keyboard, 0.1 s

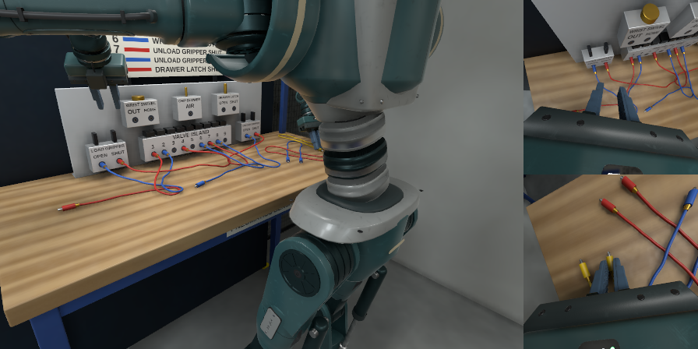R 233 328 1120, 26 85 -45, -87 1 -50, 11. L -364 117 719, -16 83 53, 96 0 28, 26. Base. Camera 345, 1 38 93, 100 -3 0

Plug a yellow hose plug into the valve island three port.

R> d1 r4 w1 e1 x11
